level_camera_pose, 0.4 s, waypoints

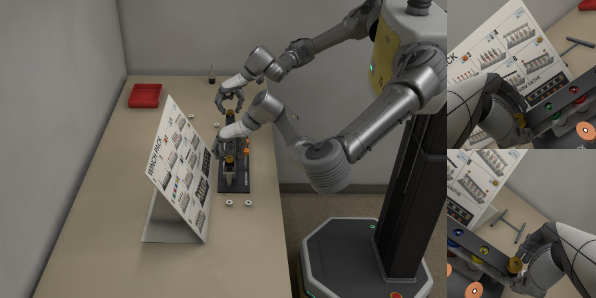R 24 865 1426, 0 100 0, -100 0 2, 34, tips 14 26 134, 25 75 135, 7 76 136, -11 43 71. L 19 865 1137, 0 100 0, 100 0 -2, 33, tips 14 -26 134, 25 -75 135, 7 -75 135, -11 -43 71. Base. Camera 988, 0 59 81, 100 0 0
R506716607500600500400500502034t500500500i500500500m500500500r500500500 L505716534500600500600500498033t500500500i500500500m500500500r500500500 B500500500

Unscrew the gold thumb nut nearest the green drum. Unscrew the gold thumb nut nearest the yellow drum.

R506716604500600500400500502033t500501500r500500499 L504716532500600500600500498033t500499500i500501500
